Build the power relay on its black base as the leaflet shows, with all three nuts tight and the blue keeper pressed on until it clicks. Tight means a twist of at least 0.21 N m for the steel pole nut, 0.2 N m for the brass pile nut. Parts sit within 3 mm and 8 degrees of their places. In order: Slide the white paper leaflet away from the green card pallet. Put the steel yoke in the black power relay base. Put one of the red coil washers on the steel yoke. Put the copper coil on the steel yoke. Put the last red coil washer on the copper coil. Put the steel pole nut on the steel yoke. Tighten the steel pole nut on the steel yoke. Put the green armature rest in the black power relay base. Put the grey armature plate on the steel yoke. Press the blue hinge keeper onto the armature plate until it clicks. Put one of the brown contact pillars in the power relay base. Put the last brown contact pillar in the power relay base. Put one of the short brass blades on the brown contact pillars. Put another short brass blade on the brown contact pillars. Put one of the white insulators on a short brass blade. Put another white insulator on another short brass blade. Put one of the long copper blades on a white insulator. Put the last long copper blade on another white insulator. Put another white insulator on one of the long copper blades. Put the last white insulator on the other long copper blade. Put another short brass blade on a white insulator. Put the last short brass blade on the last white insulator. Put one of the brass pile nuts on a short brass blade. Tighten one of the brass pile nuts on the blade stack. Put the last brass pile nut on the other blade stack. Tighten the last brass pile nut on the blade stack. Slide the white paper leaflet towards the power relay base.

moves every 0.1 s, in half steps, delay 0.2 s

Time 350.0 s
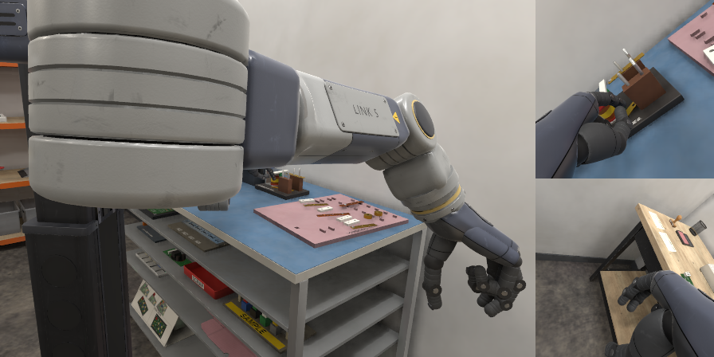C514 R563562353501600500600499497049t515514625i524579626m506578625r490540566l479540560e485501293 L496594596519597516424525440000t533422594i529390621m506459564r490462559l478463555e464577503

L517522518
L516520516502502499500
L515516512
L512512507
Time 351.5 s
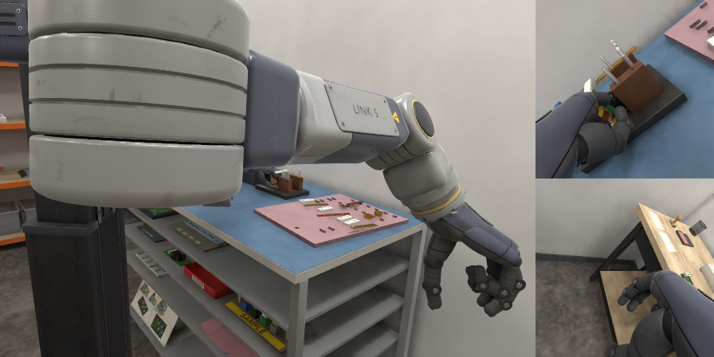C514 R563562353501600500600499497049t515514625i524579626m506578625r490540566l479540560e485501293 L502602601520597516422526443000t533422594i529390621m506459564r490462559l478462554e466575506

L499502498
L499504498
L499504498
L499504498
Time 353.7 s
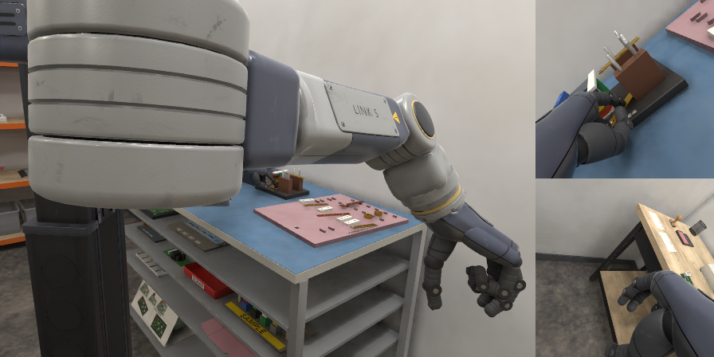C514 R563562353501600500600499497049t515514625i524579626m506578625r490540566l479540560e485501293 L497603601521596516422527444000t533422594i529388621m506459564r490462559l478462554e464575506

Li500507503
hold
Li499508503
L495504496
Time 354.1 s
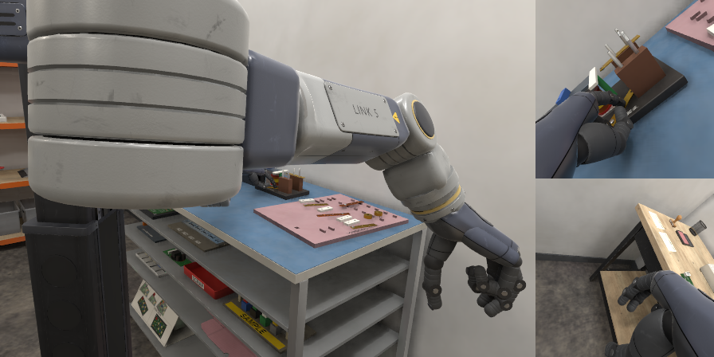C514 R563562353501600500600499497049t515514625i524579626m506578625r490540566l479540560e485501293 L496603601521596516422527443000t533422594i529388621m506459564r490462559l478462554e464575506

L489504495
L488506493i500508503
L488506493i500509503
L486506493
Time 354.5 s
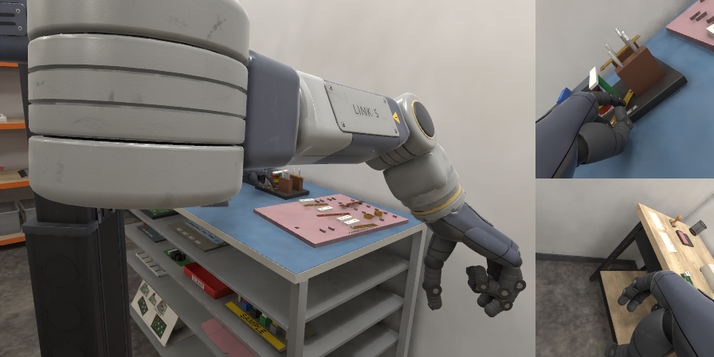C514 R563562352501600500600499497049t515514625i524579626m506578625r490540566l479540560e485501293 L495603601521596516422527443000t533422594i529388621m506459564r490462559l478462554e464576506

L486508493
L487506492
L487506492i499508502
L487508492
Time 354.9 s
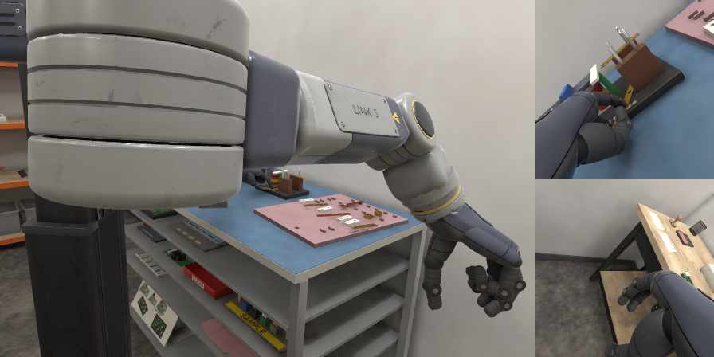C514 R563562352501600500600499497049t515514625i524579626m506578625r490540566l479540560e485501293 L492603599522596516422527443000t533422594i529390621m506459564r490462559l478462554e463576505

L487508492
L488508493
hold
hold
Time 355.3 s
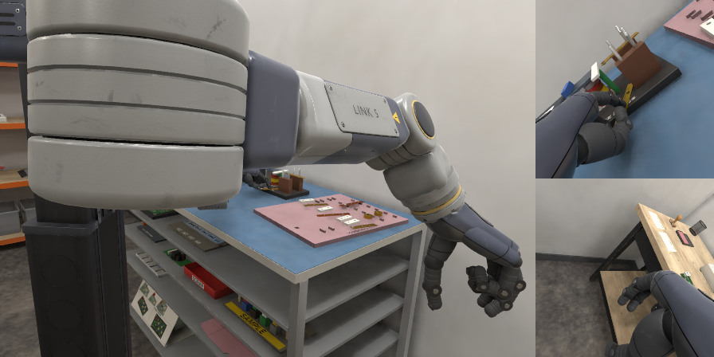C514 R563562352501600500600499497049t515514625i524579626m506578625r490540566l479540560e485501293 L491603598522596516422527443000t533422594i529390621m506459564r490462559l478462554e463577504

hold
hold
hold
L498488501i499508503
L500476500498496504500
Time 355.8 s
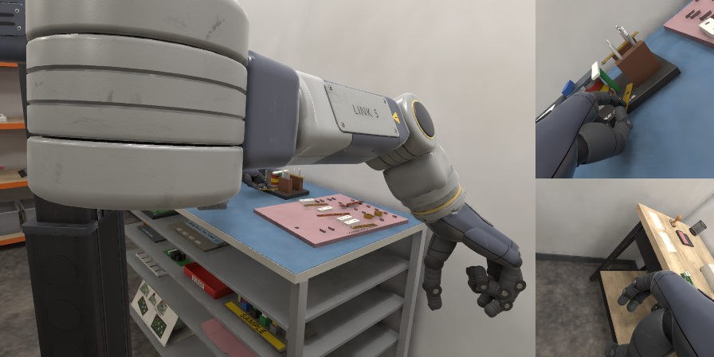C514 R563562352501600500600499497049t515514625i524579626m506578625r490540566l479540560e486501293 L490603598522596516422527443000t533422594i529391621m506459564r490462559l478462554e462577504

L506468501494476506500
L508464502493458507500i501495498
L511462502493452507500i501492498
L511466502491450508500i501493498
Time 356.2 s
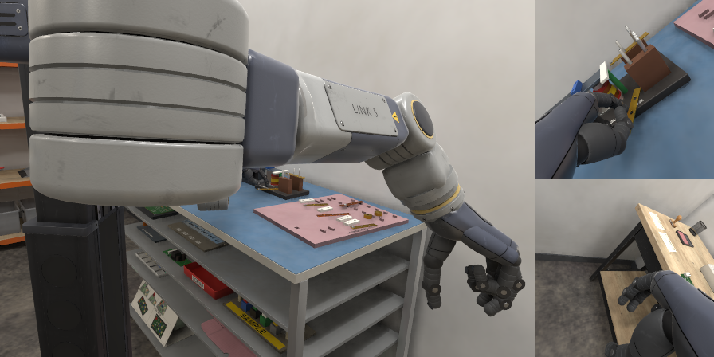C514 R563562353501600499600499497049t515514625i524579626m506578625r490540566l479540560e486501293 L491597599515598516432522430000t533422594i528398624m506459564r490462559l478462554e464578502

L509470503490448507500
L509474506489448505500
L510474508489450502500
L514476507489450502500
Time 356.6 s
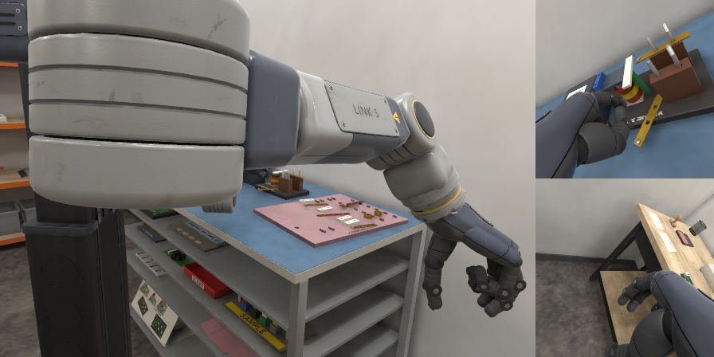C514 R563562353501600500600499497049t515514625i524579626m506578625r490540566l479540560e485501293 L493591599505599512463513408000t533422594i529391622m506459564r490462559l478462554e469578502

L518478509489448502500
L522484512489450502500
L525494512488454501500
L524500510490462499500
